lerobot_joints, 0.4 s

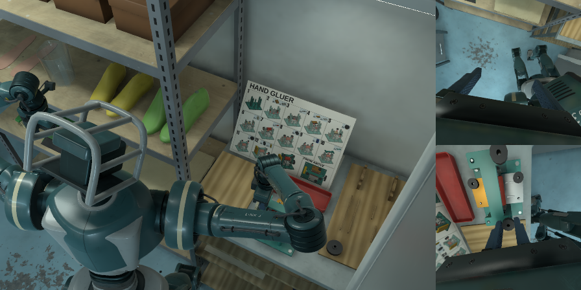R joints 35 116 -52 134 -84 65 -51, 249 -418 171, 0 0 -100, -97 25 0, 24. L joints 130 60 -75 128 -39 113 -118, 229 221 432, 0 0 -100, -34 -94 0, 110. Torso joints 379. Base. Camera -504 -402 1421, 61 11 -79, 14 -99 -2
{"right_j1.pos": 34.8, "right_j2.pos": 115.8, "right_j3.pos": -51.8, "right_j4.pos": 134.1, "right_j5.pos": -83.7, "right_j6.pos": 65.4, "right_j7.pos": -50.8, "right_grip.pos": 22, "left_j1.pos": 130.4, "left_j2.pos": 59.8, "left_j3.pos": -74.8, "left_j4.pos": 127.8, "left_j5.pos": -39.4, "left_j6.pos": 112.8, "left_j7.pos": -118.1, "left_grip.pos": 100, "t1.pos": 379.1, "forward.pos": 0.0, "left.pos": 0.0, "turn_left.pos": 0.0}

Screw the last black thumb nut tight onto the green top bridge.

{"right_j1.pos": 34.5, "right_j2.pos": 115.6, "right_j3.pos": -52.1, "right_j4.pos": 134.1, "right_j5.pos": -84.2, "right_j6.pos": 65.0, "right_j7.pos": -50.6, "right_grip.pos": 18, "left_j1.pos": 130.4, "left_j2.pos": 59.8, "left_j3.pos": -74.8, "left_j4.pos": 127.8, "left_j5.pos": -39.4, "left_j6.pos": 112.8, "left_j7.pos": -118.1, "left_grip.pos": 100, "t1.pos": 379.1, "forward.pos": 0.0, "left.pos": -0.1, "turn_left.pos": 0.0}
